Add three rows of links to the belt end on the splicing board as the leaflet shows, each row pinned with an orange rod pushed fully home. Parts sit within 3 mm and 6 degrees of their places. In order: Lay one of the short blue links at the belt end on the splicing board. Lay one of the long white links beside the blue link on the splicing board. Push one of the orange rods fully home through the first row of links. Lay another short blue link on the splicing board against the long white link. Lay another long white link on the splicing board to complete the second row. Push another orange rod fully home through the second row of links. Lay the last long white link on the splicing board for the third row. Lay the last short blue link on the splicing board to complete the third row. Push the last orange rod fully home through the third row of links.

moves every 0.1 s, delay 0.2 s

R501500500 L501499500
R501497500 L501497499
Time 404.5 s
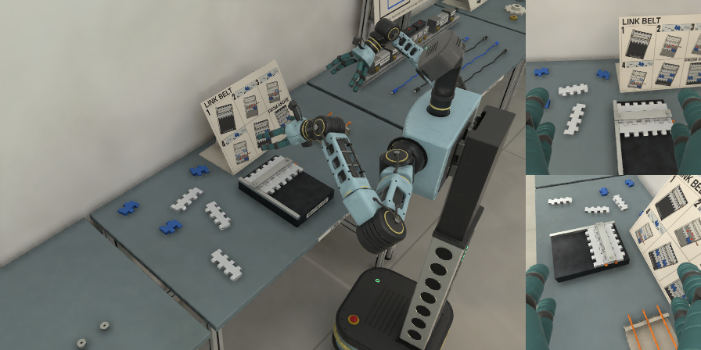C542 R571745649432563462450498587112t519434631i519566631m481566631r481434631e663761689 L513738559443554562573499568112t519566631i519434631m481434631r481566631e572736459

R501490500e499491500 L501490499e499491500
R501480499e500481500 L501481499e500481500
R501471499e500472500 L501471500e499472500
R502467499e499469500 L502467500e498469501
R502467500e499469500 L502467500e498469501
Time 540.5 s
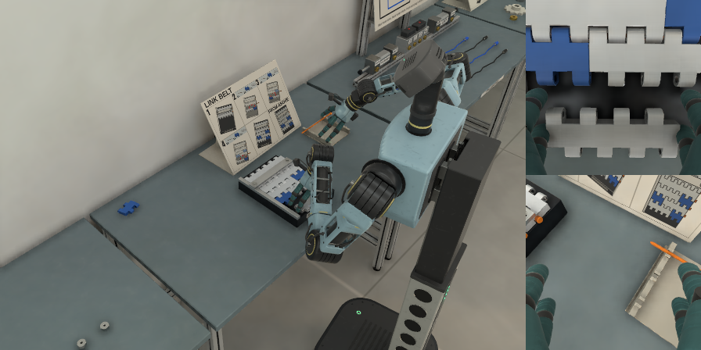C542 R561803653439579509514500599112t519434631i519566631m481566631r481434631e665732641 L539820574485598514568500573112t519572627i519429628m481431628r481569629e545793494

Lm500514504r500487504
Li500498499m500511503r500489503
Lm500508502r500492502
Lm500505501r500495501
Lm500503501r500497501
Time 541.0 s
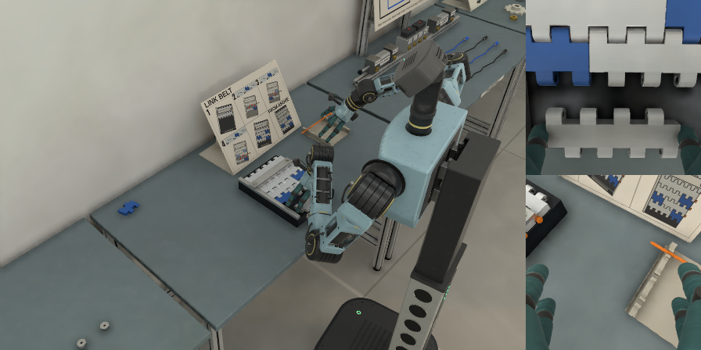C542 R561803653439579509514500599112t519434631i519566631m481566631r481434631e665732641 L539820574485598514568500573112t519583621i519418621m481430628r481570628e545793494

Lm500501500r500500499
Lm500498499r500502499
Lm500495498r500504498
Lm500493497r500506497
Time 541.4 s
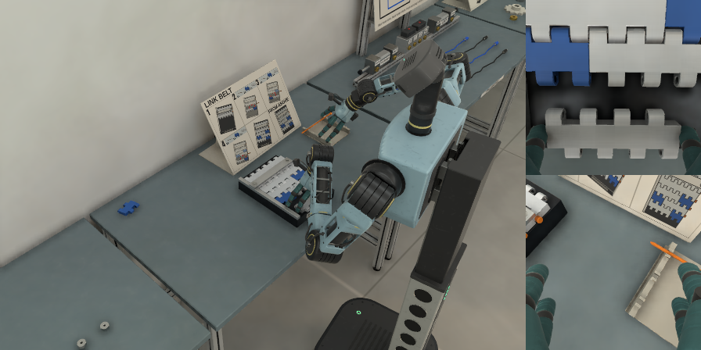C542 R561803653439579509514500599112t519434631i519566631m481566631r481434631e665732641 L539820574485598514568500573112t519583621i519417620m481429627r481571627e545793494

L500499498501500502500m500491495r500509495
L500498498502500504500m500492495r500509495
L500497498504501508500m500493496
L499497497505501511500m500491495
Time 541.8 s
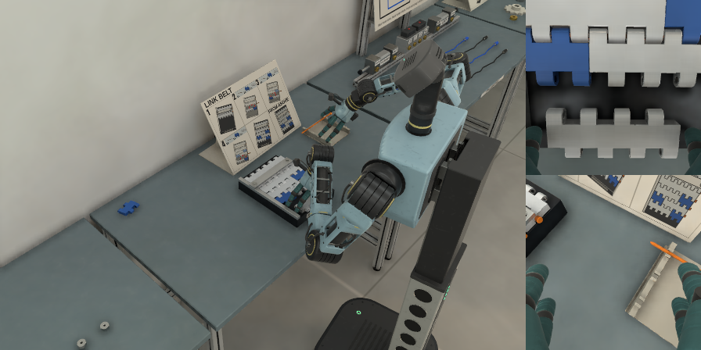C542 R561803653439579509514500599112t519434631i519566631m481566631r481434631e665732641 L539820574484598515568500573112t519583621i519417620m481424625r481578623e545793494

L498496497506501512500m500490494e494499490
L497497496506501513500m500489493
L497496496506501513500m500487492
L497497496506501514500m500485490
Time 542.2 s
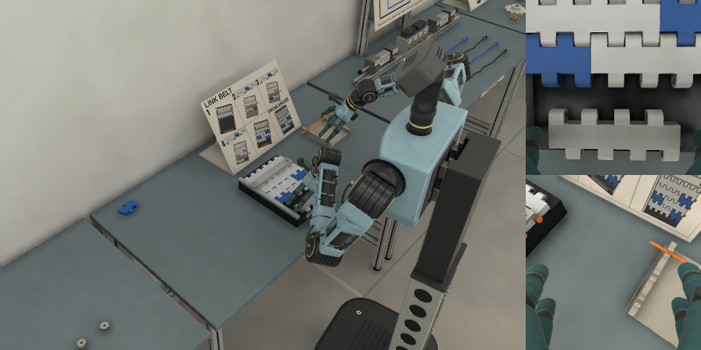C542 R561803653439579509514500599112t519434631i519566631m481566631r481434631e665732641 L538819574474594520569503573112t519583620i519417620m481424625r481583621e545793492

L497497496505501512500m500483489
L496497495504501510500m500481487
L495498493503501507500m500495496
L493499490m500503502
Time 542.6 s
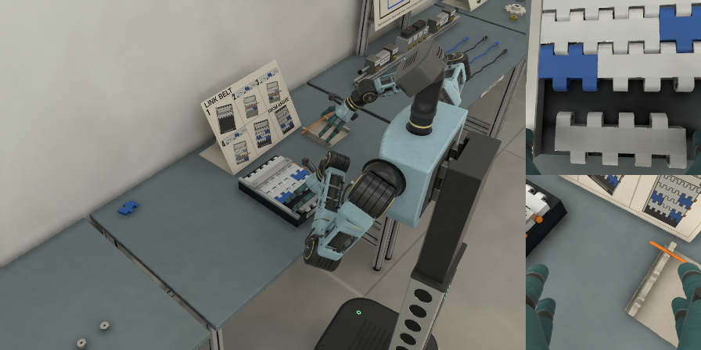C542 R561803653439579509514500599112t519434631i519566631m481566631r481434631e665732641 L537818573462589526568508573112t519583620i519417620m481414619r481583621e544793488

L490499488m500504502
L489499488
L490499489m500502501
L492500490
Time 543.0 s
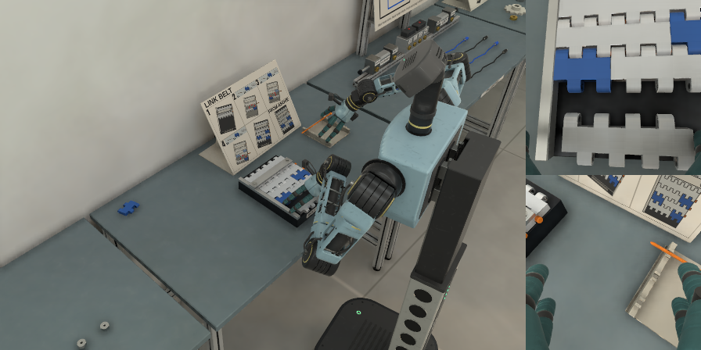C542 R561803653439579509514500599112t519434631i519566631m481566631r481434631e665732641 L535817571458586528568510572112t519583620i519417620m481415620r481583620e542793485

L495500493
L497500495
L502500498
L507499499
